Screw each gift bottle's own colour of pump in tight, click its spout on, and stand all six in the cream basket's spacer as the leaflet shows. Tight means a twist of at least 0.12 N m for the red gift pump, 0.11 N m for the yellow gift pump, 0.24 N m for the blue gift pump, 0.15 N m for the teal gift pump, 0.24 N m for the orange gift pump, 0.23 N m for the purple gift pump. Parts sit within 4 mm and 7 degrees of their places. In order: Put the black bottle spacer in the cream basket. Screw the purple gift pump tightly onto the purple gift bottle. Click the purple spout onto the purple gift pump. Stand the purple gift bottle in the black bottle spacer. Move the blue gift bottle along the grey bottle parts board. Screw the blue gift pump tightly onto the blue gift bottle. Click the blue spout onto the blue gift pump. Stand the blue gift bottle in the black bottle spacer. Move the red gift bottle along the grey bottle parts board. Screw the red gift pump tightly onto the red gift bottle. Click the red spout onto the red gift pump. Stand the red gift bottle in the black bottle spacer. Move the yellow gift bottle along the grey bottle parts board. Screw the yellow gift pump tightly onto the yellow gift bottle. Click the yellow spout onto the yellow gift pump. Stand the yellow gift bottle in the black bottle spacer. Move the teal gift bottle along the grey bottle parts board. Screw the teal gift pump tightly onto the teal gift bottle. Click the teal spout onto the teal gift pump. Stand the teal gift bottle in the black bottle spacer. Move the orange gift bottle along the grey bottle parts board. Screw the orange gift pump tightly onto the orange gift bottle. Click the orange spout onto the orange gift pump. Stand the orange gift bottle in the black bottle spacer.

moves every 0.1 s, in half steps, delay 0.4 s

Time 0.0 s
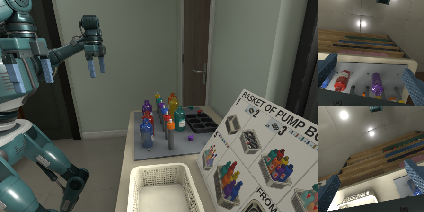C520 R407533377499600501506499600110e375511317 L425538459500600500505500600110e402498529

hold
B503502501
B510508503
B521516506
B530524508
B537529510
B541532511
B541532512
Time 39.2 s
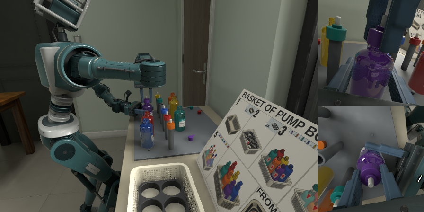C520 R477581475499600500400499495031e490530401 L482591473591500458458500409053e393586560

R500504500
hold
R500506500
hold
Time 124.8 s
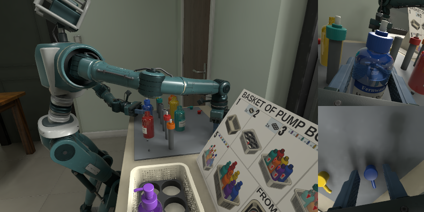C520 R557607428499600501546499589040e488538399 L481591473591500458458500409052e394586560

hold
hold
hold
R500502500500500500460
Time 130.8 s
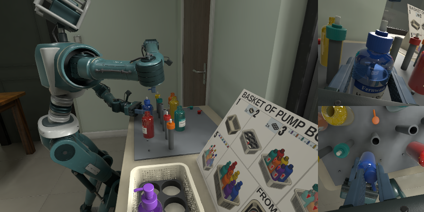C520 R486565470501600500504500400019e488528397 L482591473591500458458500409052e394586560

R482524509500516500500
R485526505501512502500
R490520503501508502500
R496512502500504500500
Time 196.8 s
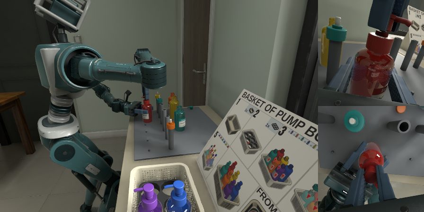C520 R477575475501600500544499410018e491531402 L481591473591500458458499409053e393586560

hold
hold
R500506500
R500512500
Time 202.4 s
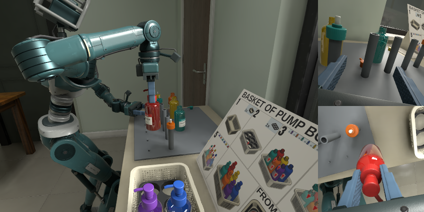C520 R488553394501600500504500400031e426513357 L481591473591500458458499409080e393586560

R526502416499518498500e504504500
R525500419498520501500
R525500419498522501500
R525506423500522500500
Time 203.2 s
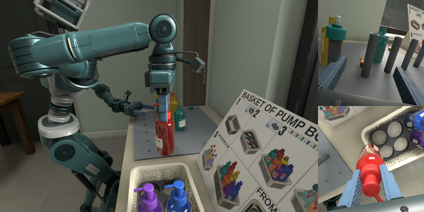C520 R498554358500600500480500402031e424511357 L481591473591500458458499409080e393586560

R499548498
R500538500
R500528500
R500522500
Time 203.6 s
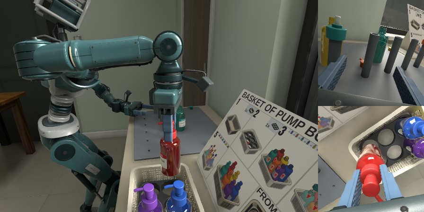C520 R500565350500600499474499403031e426513357 L481591473591500458458499409080e393586560

R498510501
hold
hold
R500498500
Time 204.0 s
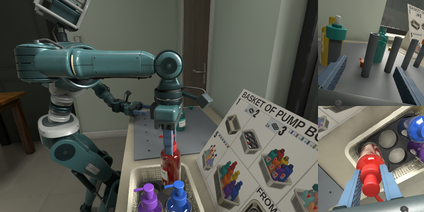C520 R500573350500600499474499404031e426514357 L481591473591500458458499409080e393586560

hold
R501502502
R500504504
R499506503
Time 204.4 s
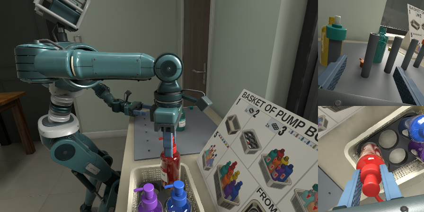C520 R500574350500600499474499404031e425514356 L481591473591500458458499409080e393586560

R500508500
R500512500
R500516500
R501518502
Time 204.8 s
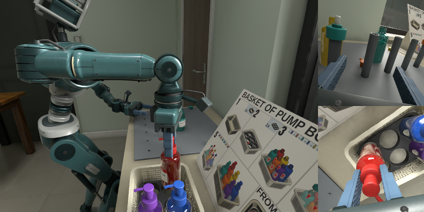C520 R500574350500600499474499403031e426514357 L481591473591500458458499409080e393586560

R501520502
R502518499
R502516499e502510499
R500514500
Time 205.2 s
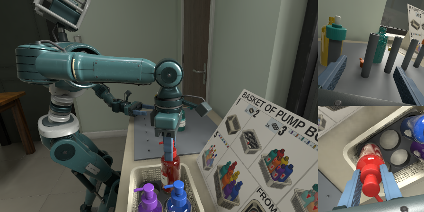C520 R500577350500600499474499404031e426515356 L481591473591500458458499409080e393586560

R500512500
R500508500
R498506501
hold
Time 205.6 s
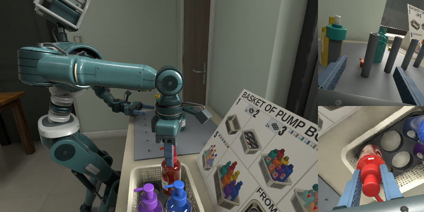C520 R500582350500600499474499404031e426516356 L481591473591500458458499409080e393586560

hold
hold
hold
R500500500500500500514
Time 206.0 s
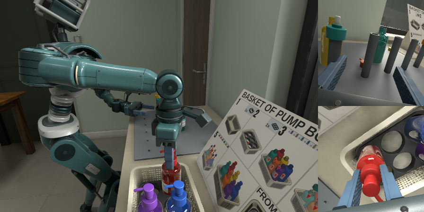C520 R500584350500600499474499403031e427517356 L481591473591500458458499409080e393586560

R500500500500500500511
hold
hold
hold
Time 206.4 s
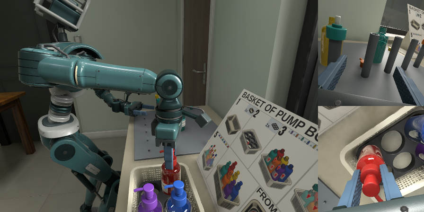C520 R500584350500600499474499404031e426517356 L481591473591500458458499409080e393586560

hold
hold
hold
R497488499
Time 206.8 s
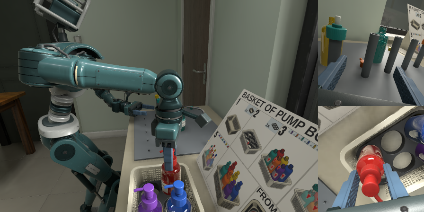C520 R500584350500600499474499404042e426517356 L481591473591500458458499409080e393586560

R497472499
R500456500
R501446502
R501432506500498500500e496492502
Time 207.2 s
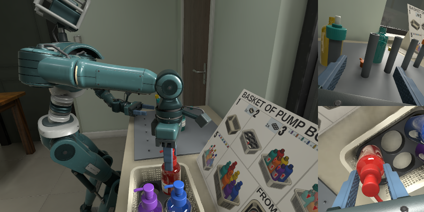C520 R500583350500600499474499403042e426517356 L481591473591500458458499409080e393586560

R499424516500496500500
R500444545500496500500
R504472572500496500500
R507490588501494502500
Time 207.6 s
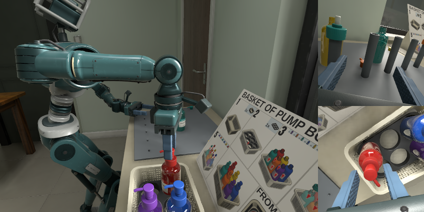C520 R500573351501600499474499403042e425514357 L481591473591500458458499409080e393586560

R508496594501494502500e522506500
R508498594500496500500
R508498594502496499500
R509500591502496499500
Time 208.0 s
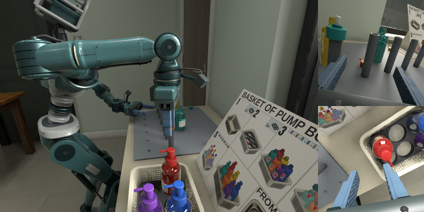C520 R500563361501600499477499403042e425512357 L481591473591500458458499409080e393586560

R509498591500496500500
R509496591501494502500
R509496591e558518514
R508498590500496500500
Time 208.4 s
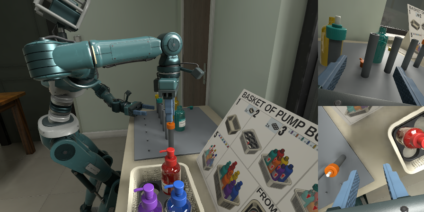C520 R502563382501600499481499402042e431513357 L481591473591500458458499409080e393586560

R507498592500496500500
R509500596500494500500
R511502595
R512504592502496499500
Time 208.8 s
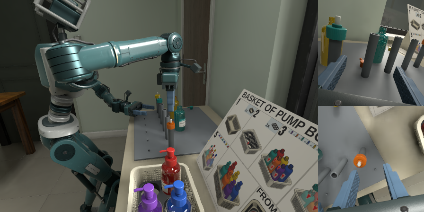C520 R505562401500600499484499401042e442515359 L481591473591500458458499409080e393586560

R510506593502496499500
R510508593500496500500
R509510591501496502500
R508510594500496500500e567528563
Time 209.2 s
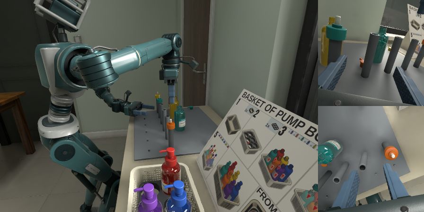C520 R507562421501600499487499401042e456520365 L481591473591500458458499409080e393586560

R507508592502496499500
R507506592502496499500
R508508594500496500500
R511506595500496500500e549510581
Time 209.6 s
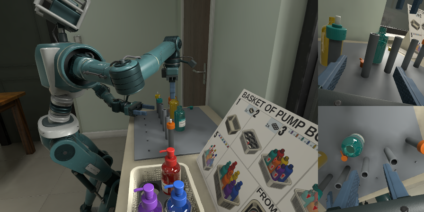C520 R509564441500600499490499401042e472528376 L481591473591500458458499409080e393586560

R510504593500496500500e541490578
R510502589502496499500e533482573 Le505494502
R507506583502496499500
R507514568
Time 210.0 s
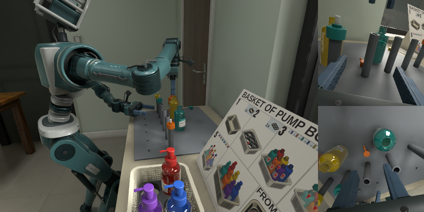C520 R511565461500600499493499400042e485533392 L481591473591500458458499409080e393586560

R505520555500498500500
R505530533500498500500
R502534513
R501532502502498499500
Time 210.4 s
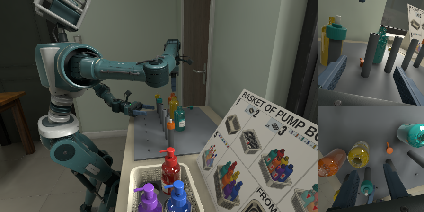C520 R513566479500600499496499400042e493531408 L481591473591500458458499409080e394585560

R500522500
R500512500
hold
hold
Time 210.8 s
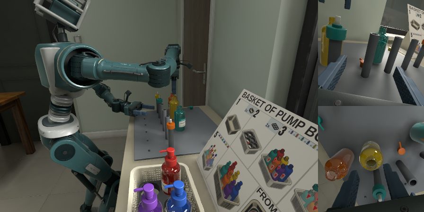C520 R514573485500600499497499400042e495534415 L481591473591500458458499409080e394585560

R499506498
R501512497
R501520497
R501524497
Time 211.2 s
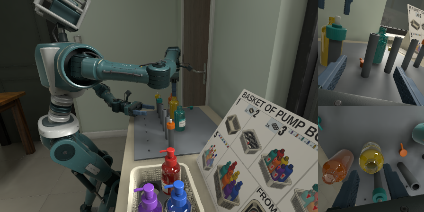C520 R514575485501600500498500400042e494535415 L481591473591500458458499409080e394585560

R501524497
R499520498
R500514500
R500510500
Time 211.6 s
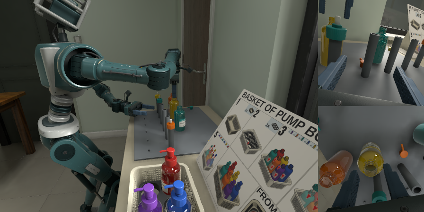C520 R514578485501600500498500400042e494536414 L481591473591500458458499409080e394585560

hold
hold
R500500500500500500460
R500500500500500500460
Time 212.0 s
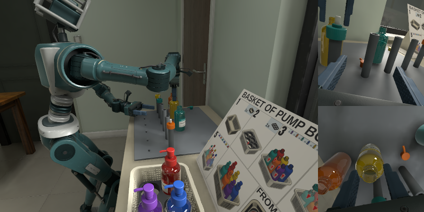C520 R514582485501600500498500400042e494537413 L481591473591500458458499409080e394585560

R500500500500500500462
hold
hold
hold
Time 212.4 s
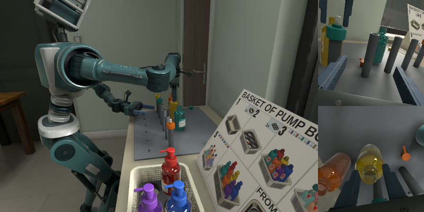C520 R514582485501600500498500400033e494537413 L481591473591500458458499409080e394585560

hold
hold
R500486500500496500500
R500472500500492500500
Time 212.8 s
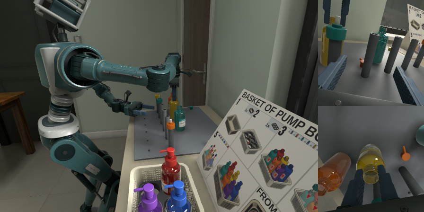C520 R514582485501600500498500400023e494537413 L481591473591500458458499409080e394585560

R501458502500486500500
R499450503500480500500
R500442500500474500500
R499438498500468500500e504464503
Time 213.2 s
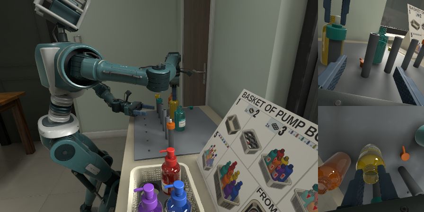C520 R514581484501600499499499400023e494537413 L481591473591500458458499409080e394585560

R500438500500466500500e504454503
R501440502500466500500e502452504 L500500500e499502498
R501440502500466500500e501450506
R500438500500466500500e497446499
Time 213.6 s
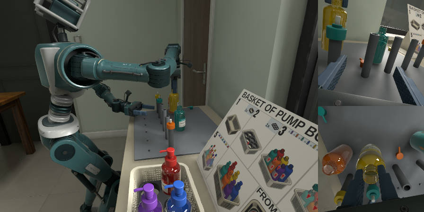C520 R514570485500600500516499401023e495534415 L481591473591500458458499409080e394585560

R500438500500466500500e496444500
R497440499500466500500e494446501
R493456499500466500500e493458499
R487472497502464499500
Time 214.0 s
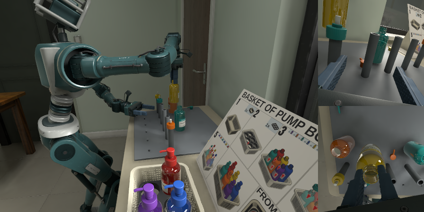C520 R514557485501600499540499408023e495523415 L482591473591500458458499409080e394586560

R484488495500466500500
R481496494500466500500
R479500494500466500500
R478498495500466500500
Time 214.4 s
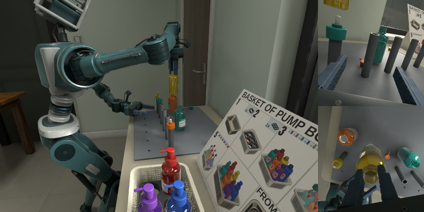C520 R514547484500600500560499420023e494513416 L481591473591500458458499409080e394586560

R479498494500466500500
R481500494500466500500
R479500494500466500500
R479498494500466500500
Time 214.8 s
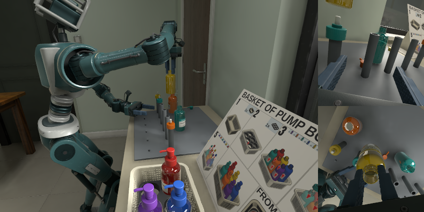C520 R509545483501600500580499440023e494512414 L481591473591500458458499409080e394586560

R479498494500466500500
R479498493500466500500
R479498493500466500500e497496490
R479498494500464500500
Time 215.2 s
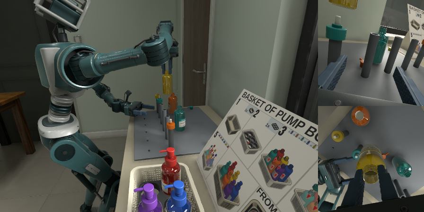C520 R506546482501600500591499460023e493513412 L482591473591500458458499409080e394586560

R480498496500466500500e496490491
R479500494498466501500e493486490
R479498494498466501500
R479498494500466500500
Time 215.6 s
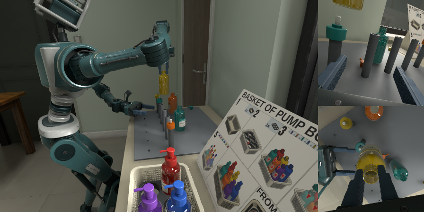C520 R501545481501600501599499488023e493513410 L482591473591500458458499409080e394585560

R478500495501466502500
R477500494501466502500
R479498493500466500500
R479498493500466500500
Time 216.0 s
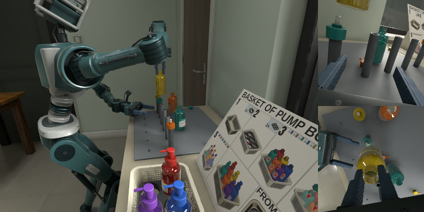C520 R497545480501600500599499510023e492511409 L481591473591500458458499409080e394586560

R479498494500466500500
R481498494500466500500
R479498494500466500500e497496495
R479498494500464500500
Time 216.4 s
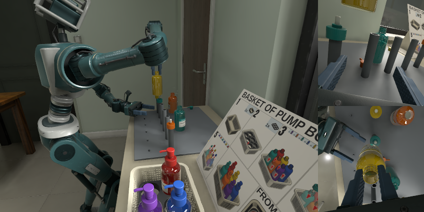C520 R492545479500600501594499535023e491512407 L481591473591500458458499409080e394586560

R479498494500464500500
R479500493500466500500
R479500493500466500500
R479500493500466500500
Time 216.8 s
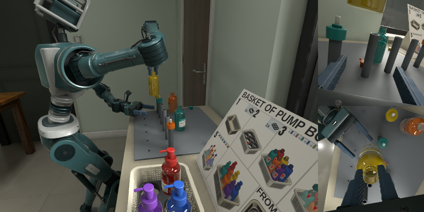C520 R488545477500600501580499560023e491513406 L482591473591500458458499409080e394586560

R479498494498466501500
R479498494500466500500
R480500496500466500500
R482506495500466500500
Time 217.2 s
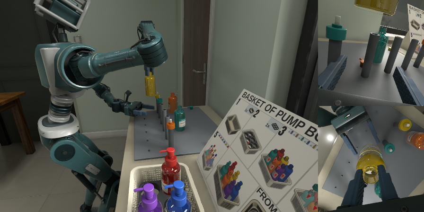C520 R483545476500600501561499579023e491513405 L481591473591500458458499409080e394586560

R489524496500466500500e499506494
R496542497500466500500
R499550498498466501500
R499552498499466503500
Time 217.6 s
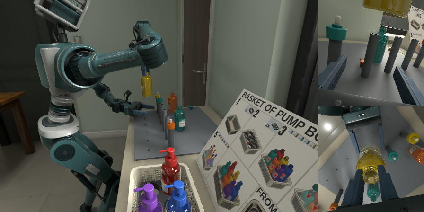C520 R479545475500600501539499592023e491514405 L481591473591500458458499409080e394586560

R500552500501466502500
R500552500500466500500
R501556502500468500500
R500560500500472500500
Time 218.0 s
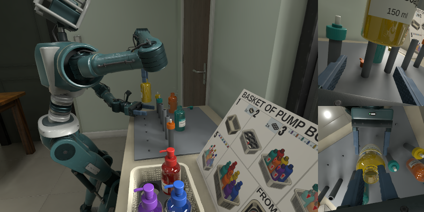C520 R478554475499600500515500599023e491517403 L482591473591500458458499409080e393585560

R499558498500484500500
R500554500500494500500
R498548501500498500500
R498542501
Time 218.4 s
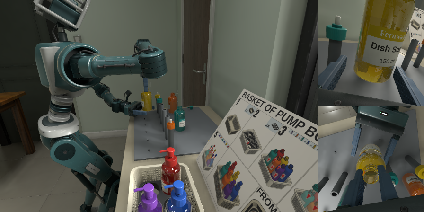C520 R478567475499600500490499600023e491522402 L481591473591500458458499409080e393585560

R500530500e499504498
R500520500
hold
R500502500
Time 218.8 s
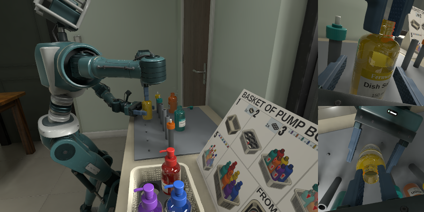C520 R478577475499600500485500599023e490527401 L481591473591500458458499409080e393585560

hold
hold
R500500500
R501502502 L500500500500500500460
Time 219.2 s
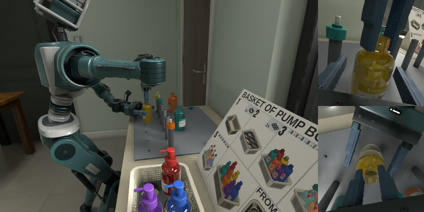C520 R478582475499600500485499599023e490528401 L481591473591500458458499409080e393585560

L500500500500500500460
L500500500500500500460
L500500500500500500460
L500500500500500500460
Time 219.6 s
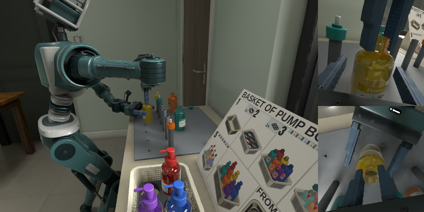C520 R478582475499600500485499599023e490528401 L481591473591500458458499409080e393585560

L499500498500500500460
R500502500500500500523 L499500498500500500490
L499500498500500500490
L500500500500500500490
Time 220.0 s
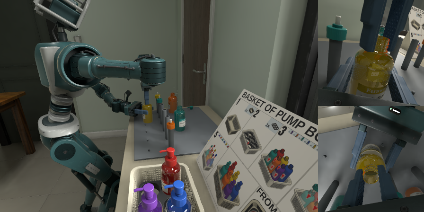C520 R478582475499600500485500599023e490528401 L482591473591500458458499409054e393585560

hold
hold
hold
R500498500
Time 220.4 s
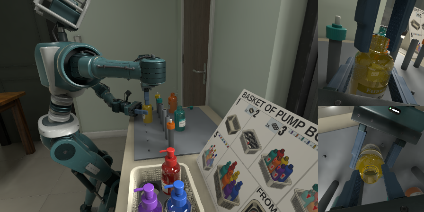C520 R478582475499600500485500599040e490528401 L481591473591500458458500409053e393585560

R500488500500496500500
R500476500500494500500
R498462501500490500500
R497454504500486500500
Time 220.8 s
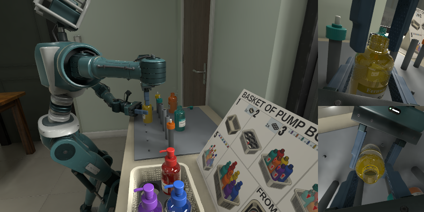C520 R478582475499600500485500599046e490528401 L481591473591500458458500409053e393585560

R504458513500480500500
R513468527500472500500
R518484536500466500500
R520494541500464500500
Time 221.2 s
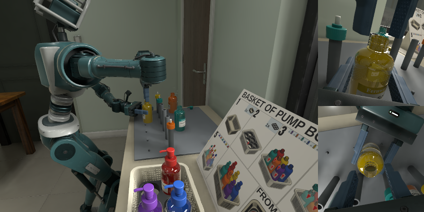C520 R477576475499600500479499598046e490527401 L481591473591500458458500409053e393585560

R521500543500464500500
R521504543500466500500
R521504543500466500500
R522502545502466499500e508496539
